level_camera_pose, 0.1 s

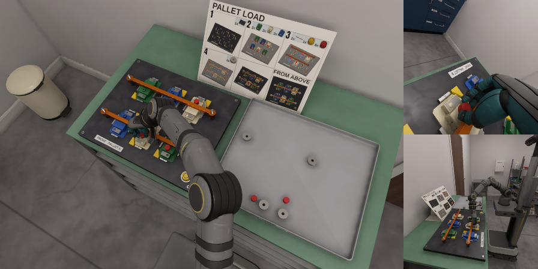R -260 802 400, -2 100 -2, -95 -1 30, 13, tips 13 26 105, 20 51 106, 5 54 105. Base. Camera 869, -6 90 44, 100 7 0
R435701350498600498405499530013t500500500i500500500m500500500 B500500500

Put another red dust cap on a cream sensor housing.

R436695349498600498405499531016t500498500i500502500m500502500
